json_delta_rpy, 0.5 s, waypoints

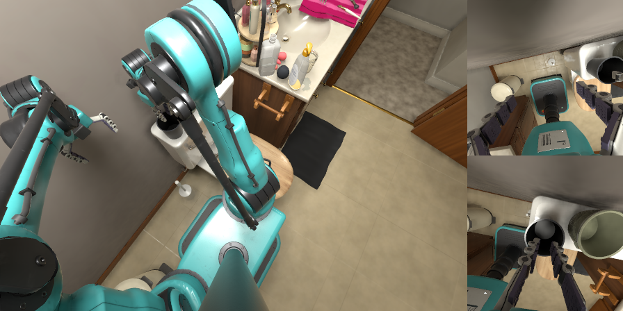R 476 -278 147, 0 0 -100, 0 -100 0, 24. L 514 -44 239, 0 0 -100, 0 -100 0, 116. Camera 6 -48 864, 20 -30 -93, -84 -55 0

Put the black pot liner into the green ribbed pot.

{"right": {"position": {"x": 2.4, "y": 1.4, "z": -17.2}, "rotation": {"roll": 0.2, "pitch": -0.1, "yaw": 0.0}}, "left": {"position": {"x": -0.3, "y": -0.1, "z": 0.1}, "rotation": {"roll": -0.1, "pitch": 0.0, "yaw": 0.0}}}
